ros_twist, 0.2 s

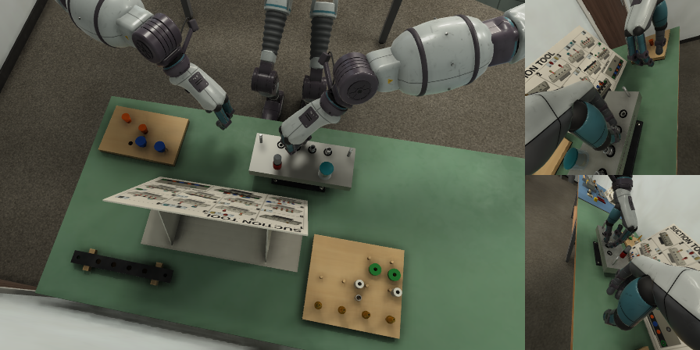R 576 -148 899, 0 0 -100, 53 85 0, 32, tips 21 32 153, 34 84 155, 9 85 154. L 627 86 896, 0 0 -100, -68 73 0, 1, tips 23 -41 153, 25 -71 155, 9 -56 81. Base. Camera 1052 104 1772, -35 -10 -93, -19 98 -3

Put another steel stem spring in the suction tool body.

right_twist: {linear: {x: 0.000, y: 0.000, z: 0.000}, angular: {x: 0.00, y: 0.00, z: 0.00}}
right_gripper: {position: 0.032}
right_thumb: {thumb_x: 0.000, thumb_y: 0.000, thumb_z: 0.000}
right_index: {index_x: 0.000, index_y: 0.000, index_z: 0.000}
right_middle: {middle_x: 0.000, middle_y: 0.000, middle_z: 0.000}
left_twist: {linear: {x: 0.002, y: -0.002, z: -0.002}, angular: {x: 0.00, y: 0.00, z: 0.00}}
left_gripper: {position: 0.000}
left_thumb: {thumb_x: 0.000, thumb_y: 0.000, thumb_z: 0.000}
left_index: {index_x: 0.000, index_y: 0.000, index_z: 0.000}
left_middle: {middle_x: 0.000, middle_y: 0.000, middle_z: 0.000}
cmd_vel: {linear: {x: 0.000, y: 0.000}, angular: {z: 0.00}}
